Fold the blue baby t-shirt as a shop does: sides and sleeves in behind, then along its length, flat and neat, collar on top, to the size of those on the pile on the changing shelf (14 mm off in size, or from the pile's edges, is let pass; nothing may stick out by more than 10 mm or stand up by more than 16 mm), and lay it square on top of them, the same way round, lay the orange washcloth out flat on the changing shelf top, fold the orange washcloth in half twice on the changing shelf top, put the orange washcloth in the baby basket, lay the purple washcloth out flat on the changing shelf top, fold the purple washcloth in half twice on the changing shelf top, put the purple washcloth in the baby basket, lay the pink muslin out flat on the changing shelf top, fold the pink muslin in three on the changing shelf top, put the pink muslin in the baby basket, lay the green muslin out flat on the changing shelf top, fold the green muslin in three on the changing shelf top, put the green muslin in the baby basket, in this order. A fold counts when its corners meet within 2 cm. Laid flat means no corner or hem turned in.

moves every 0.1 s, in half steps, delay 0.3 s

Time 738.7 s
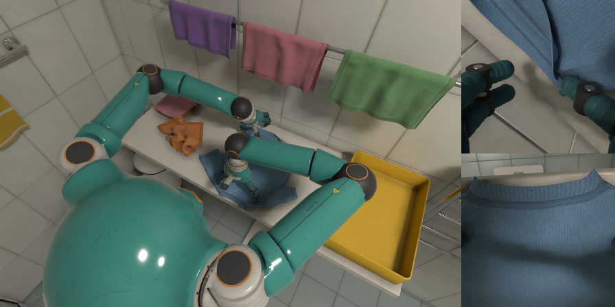C552 R504698364500600501415500553126t500427645i512573646m488573647e567628327 L525694435530583547409540488040t500529646i512472647m488472647e436627422

hold
hold
Rt500501500
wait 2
L503500490
Rt500501501 L505500481
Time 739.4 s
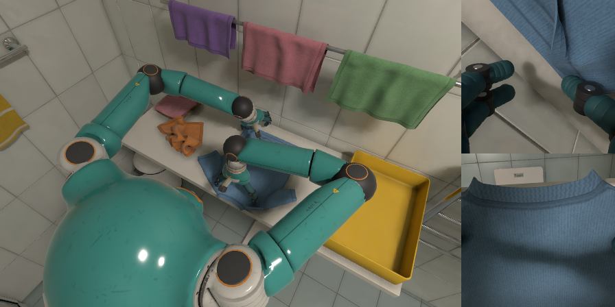C552 R503698362500600501415500553126t500426645i512573646m488573647e567628327 L525694436530583547409540488040t500529646i512472647m488472647e436627422

Ri500499501 L510500477
L514500479
L516502482
L520502484
L523500484
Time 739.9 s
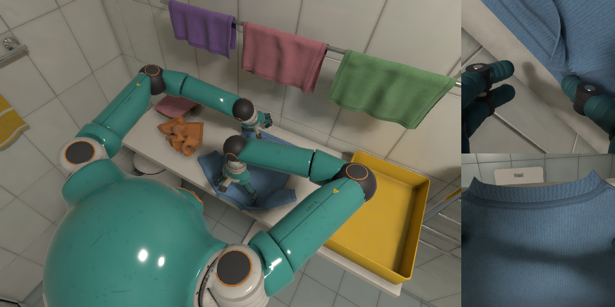C552 R503698362500600501415500553126t500426645i512573646m488573647e568628327 L526694432530583547409540488040t500529646i512472647m488472647e438627421

Ri500498500 L525498483
L526500482
L526500482
L526500482
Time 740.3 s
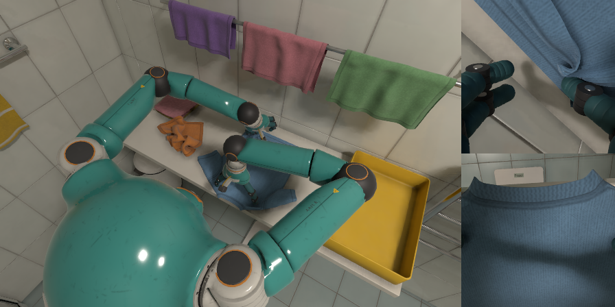C552 R503698362500600500415500553126t500426646i512573647m488573647e567628327 L531694428530583547409540488040t500529646i512472647m488472647e444628419

L526502482
L526502482
Rt500500499i500499501 L525500483
Rt500500499 L525500483
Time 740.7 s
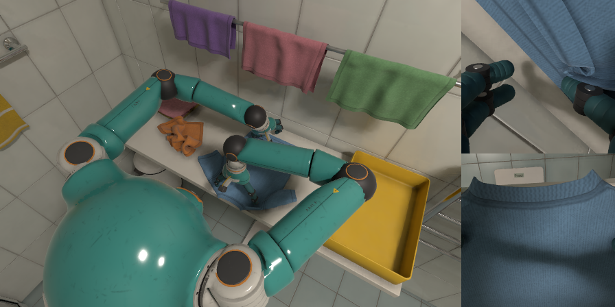C552 R503698362500600500415500553126t500426646i512573646m488573647e567628327 L537694424530583547409540488040t500529646i512472647m488472647e449628416

Rt500500501 L526500484
Rt500500501 L525500483
Ri500499500 L525500483
L524500486
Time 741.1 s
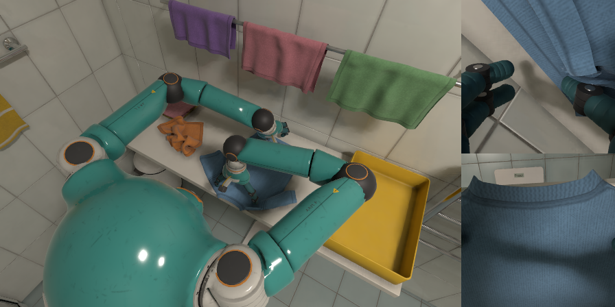C552 R503698362500600500415500553126t500426645i512573647m488573647e568628327 L542694420530583547409539488040t500529646i512472647m488472647e455629412

L525500483
L525500483
L525500483
L523500484
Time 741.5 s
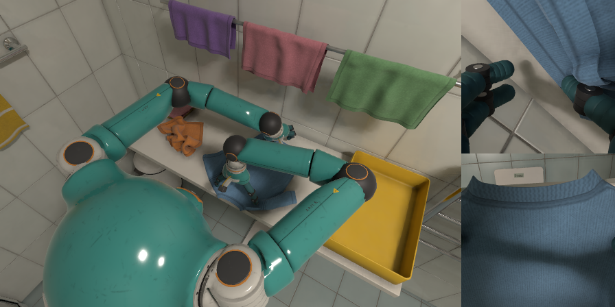C552 R503698362500600500415500553126t500426646i512573647m488573647e567628327 L547694417530583547409540488040t500529646i512472647m488472647e460630408

Rt500501499 L524500486
L524500486
L523500484
L523500487
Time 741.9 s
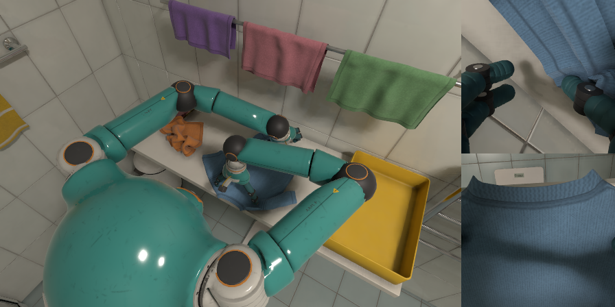C552 R503698362500600500415500553126t500426646i512573647m488573647e567628327 L552694413530583547409540488040t500529646i512472647m488472647e464631404

L526500487
Rt500500501i500500501 L528500490
Rm500500501 L527500492
L527500492
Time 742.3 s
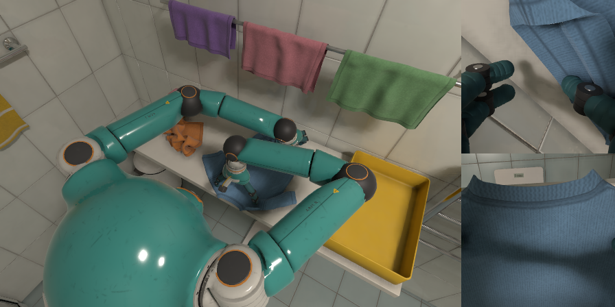C552 R503698362500600500415500553126t500426645i512573646m488573647e568628327 L558694410530583547409539488040t500529646i512472647m488472647e469632399

Ri500499500 L526500494
L527500496
Ri500499500 L529500495
Rm500500499 L532500495
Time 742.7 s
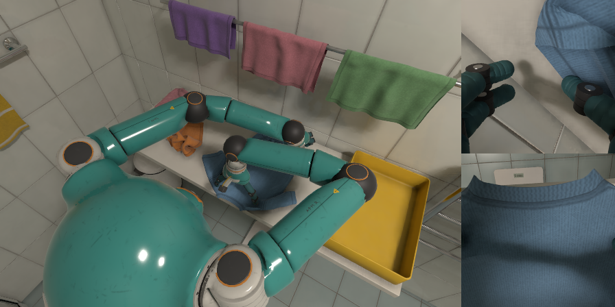C552 R503698362500600501415500553126t500426646i512574647m488573647e568628327 L563694408530583547409539488040t500529646i512472647m488472647e473633395

L532500498
L529500498
L524498498
Ri500498500m500499500 L514500499
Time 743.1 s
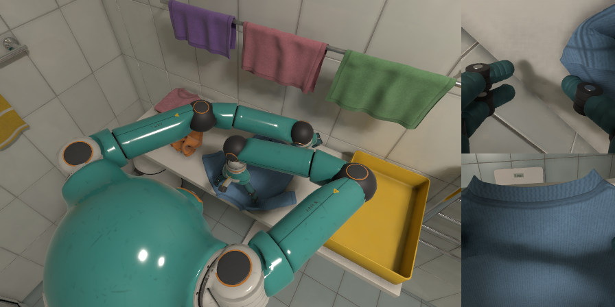C552 R503698362500600501415500553126t500426646i512573647m488573647e568628327 L569694407530583547409539488040t500529646i512472647m488472647e478635387

hold
hold
hold
L493476498
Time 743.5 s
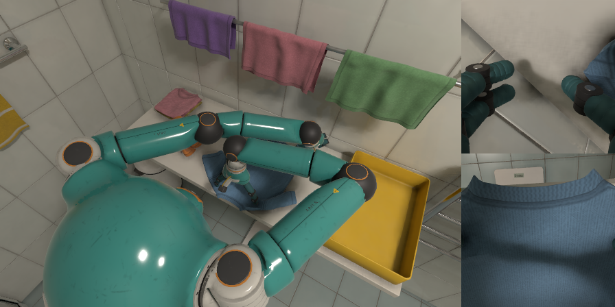C552 R503698362500600500415500553126t500426646i512573647m488573646e567628327 L574694407530583547409539488040t500529646i512472647m488472647e482637378

L485454497
Ri500499501 L477450500
L473460498500498500500
Rm500500501 L467466501497494500500
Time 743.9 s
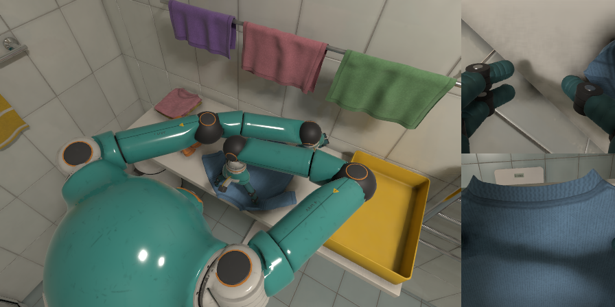C552 R503698362500600500415500553126t500426646i512573646m488573646e567628327 L573693406530583547409540488040t500529646i512472647m488472647e481635380

L461472503495490497500
L452476507492488496500
L443478509492488496500
L436480513492488496500
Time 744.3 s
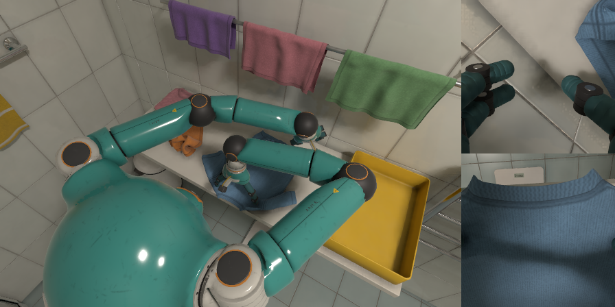C552 R503698362500600500415500553126t500426646i512573647m488573646e567628327 L568683406530583547409540486040t500529646i512472647m488472647e476628389

L433482515492488496500
L431486519492488496500
Ri500499500 L431490522493488498500
Ri500500501 L432492526493488498500
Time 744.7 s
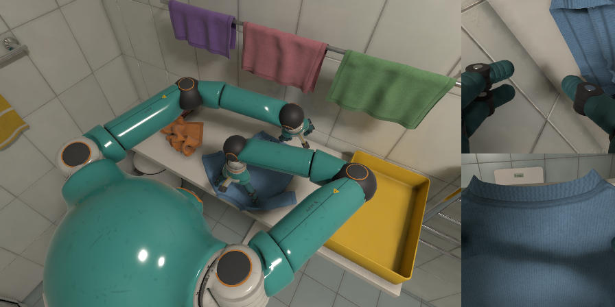C552 R503698362500600501415500553126t500426646i512573647m488573647e568628327 L554678409528585545413543475040t500529646i512472647m488472647e463621404

Ri500501500m500500499 L436496528492488496500
Ri500499500 L440498530491484495500
Ri500499500 L442500533491480495500
L443502535489478496500
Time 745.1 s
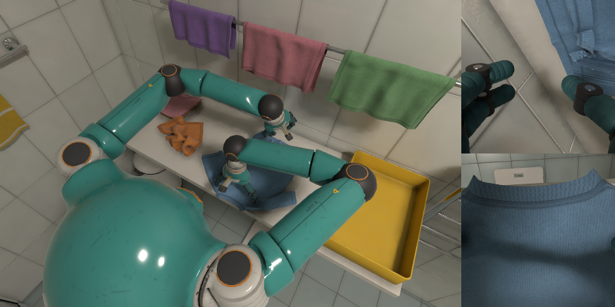C552 R503698362500600501415500553126t500426646i512573647m488573647e568628327 L539675414527586543417544466040t500529646i512472647m488472647e451619414

L442504536489478496500
L442504536489480493500
L440508537489480493500
Ri500499500 L439510539488480494500
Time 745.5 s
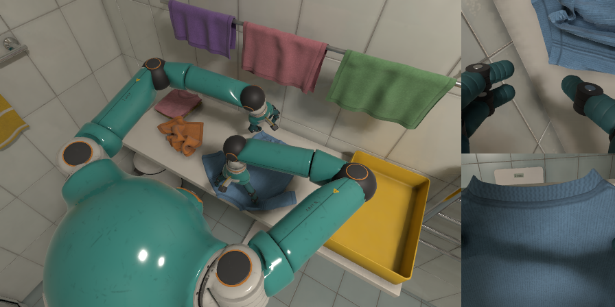C552 R503698362500600500415500553126t500426646i512573647m488573646e568628327 L528676420525588541424544453040t500529646i512472647m488472647e442619419

L443510538489480496500
L466506525
Rm500500501
L502500499500500500500
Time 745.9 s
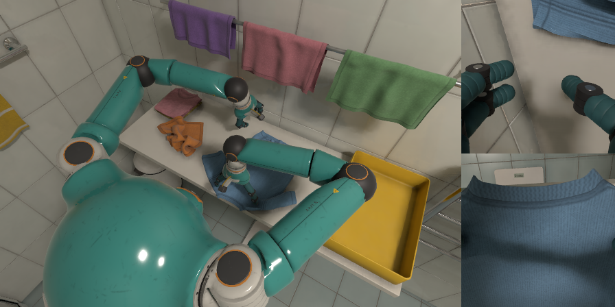C552 R503698362500600500415500553126t500426646i512573647m488573646e567628327 L515677428523590537434543438040t500529646i512472647m488472647e428621424

hold
L502500499499498498500t500502500i500499500m500498500
L506500498498488494500
L512500496496476488500t500503500i500497500m500497500
